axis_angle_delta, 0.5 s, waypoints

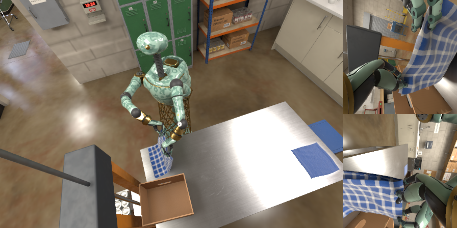R 411 181 243, 49 47 -73, -71 70 -3, 0, tips 14 47 100, 18 59 105, 4 31 101. L 492 279 241, 39 27 -88, -70 71 -9, 0, tips 14 -33 105, 16 -46 104, 2 -42 107. Camera 722 527 1122, -44 -34 -83, -46 88 -11

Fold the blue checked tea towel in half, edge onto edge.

right position: 1.7 -1.6 2.9; rotation: -0.61 -0.77 -0.18 1.5; thumb: 0.2 1.1 -0.7; index: -0.1 -1.1 -0.3; middle: 0.1 -0.1 -0.1
left position: 1.8 -1.6 2.7; rotation: 0.77 0.63 0.03 2.3; thumb: 0.2 -2.7 -1.3; index: 0.0 1.1 -0.5; middle: 0.2 1.3 -0.7
